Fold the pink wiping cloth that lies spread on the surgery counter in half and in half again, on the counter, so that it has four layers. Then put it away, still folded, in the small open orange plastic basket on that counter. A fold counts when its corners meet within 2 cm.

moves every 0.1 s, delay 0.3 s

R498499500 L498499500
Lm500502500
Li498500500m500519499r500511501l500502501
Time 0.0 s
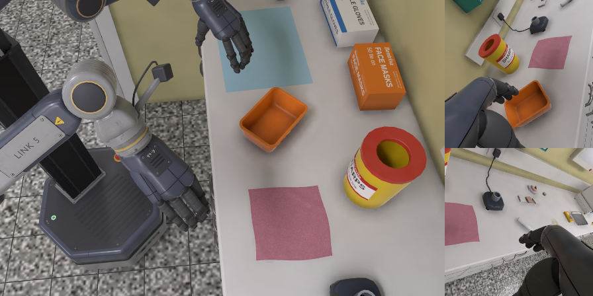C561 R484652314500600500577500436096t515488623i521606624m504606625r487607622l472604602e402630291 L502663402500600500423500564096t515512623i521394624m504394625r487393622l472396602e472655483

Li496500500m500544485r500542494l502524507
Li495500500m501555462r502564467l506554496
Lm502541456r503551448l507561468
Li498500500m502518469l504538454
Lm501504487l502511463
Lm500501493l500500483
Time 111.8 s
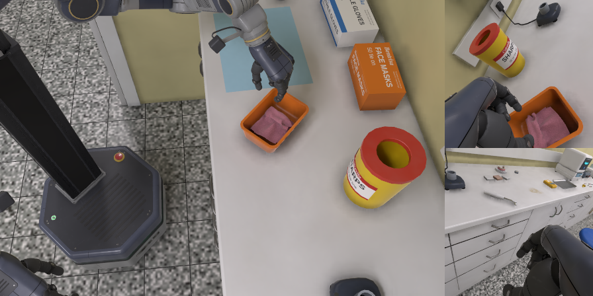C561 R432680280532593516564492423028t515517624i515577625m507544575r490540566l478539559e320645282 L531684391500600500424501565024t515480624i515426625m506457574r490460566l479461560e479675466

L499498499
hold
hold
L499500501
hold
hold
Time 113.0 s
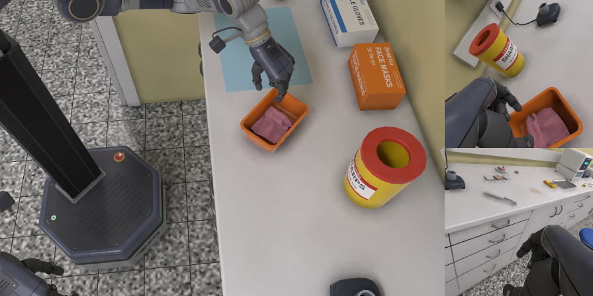C561 R432680280532593516564492423028t515517624i515577625m507544575r490540566l478539559e320645282 L531684391500600500424500565024t515480624i515426625m506457574r490460566l479461560e479674466

done
